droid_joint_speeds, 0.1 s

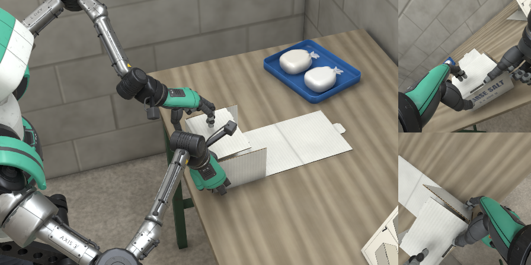R joints 57 41 -48 108 60 -83 136, 540 -73 81, 19 81 -56, 30 -59 -75, 89, tips 15 -5 124, 23 98 125, 6 99 125, -10 40 66, -21 39 60. L joints 126 27 -118 116 55 -69 102, 522 21 139, 21 0 -98, -98 -2 -21, 60, tips 15 -10 125, 24 -84 126, 6 -84 125, -10 -40 66, -21 -39 59. Torso joints 230. Base. Camera 239 -1237 1253, 17 73 -66, 96 -27 -5

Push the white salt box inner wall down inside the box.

[0.01, -0.01, -0.01, 0.00, -0.01, -0.01, 0.01, 0.23, -0.011, -0.011, -0.001, 0.000, 0.000, 0.000, 0.000, 0.000, 0.000, 0.000, 0.000, 0.000, 0.000, 0.000, 0.000, 0.02, 0.28, -0.05, 0.06, -0.07, 0.46, -0.57, 0.36, -0.001, 0.017, 0.000, 0.000, -0.011, 0.000, 0.000, -0.012, 0.000, 0.000, 0.000, 0.000, 0.000, 0.000, 0.000, 0.000, 0.000, 0.000, 0.00]
